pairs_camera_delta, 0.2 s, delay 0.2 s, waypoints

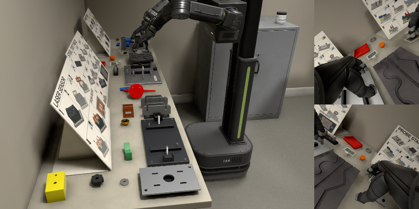R -124 -418 1967, 2 95 31, -99 6 -12, 53, tips 13 7 105, 18 72 106, 4 72 105, -10 73 102, -23 74 92. L -98 -334 1800, -1 81 58, 99 -7 12, 48, tips 13 -11 104, 17 -71 105, 4 -71 105, -10 -73 102, -23 -75 92. Base. Camera 644, 0 -88 -47

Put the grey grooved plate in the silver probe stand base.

R: position x=+1 y=+15 z=+9 rotation rx=-0.1 ry=+0.0 rz=+0.0 grip=+1 thumb thumb_x=+0 thumb_y=+0 thumb_z=+0 index index_x=+0 index_y=+1 index_z=+0 middle middle_x=+0 middle_y=-1 middle_z=+0 ring ring_x=+0 ring_y=+0 ring_z=+0 little little_x=+0 little_y=+0 little_z=+0 | L: position x=+0 y=+16 z=+11 rotation rx=+0.2 ry=-0.1 rz=+0.2 grip=+5 thumb thumb_x=+0 thumb_y=+4 thumb_z=+0 index index_x=+0 index_y=+0 index_z=+0 middle middle_x=+0 middle_y=-1 middle_z=+0 ring ring_x=+0 ring_y=+0 ring_z=+0 little little_x=+0 little_y=+0 little_z=+0 | base forward=+0 left=-1 turn_left=+0.0
